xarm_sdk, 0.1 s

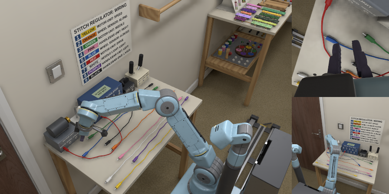R 592 279 943, 27 17 -95, 65 -76 5, 20. Base. Camera -134 749 1939, 44 -59 -67, -80 -59 -1
arm.set_servo_cartesian([591.9, 279.4, 943.5, 177.0, -18.2, 41.2])
arm.set_gripper_position(241)
base.move(0.0, 0.0, 0.0)

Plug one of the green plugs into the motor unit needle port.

arm.set_servo_cartesian([591.3, 263.5, 942.5, 176.6, -17.6, 49.8])
base.move(0.0, -0.2, 0.0)
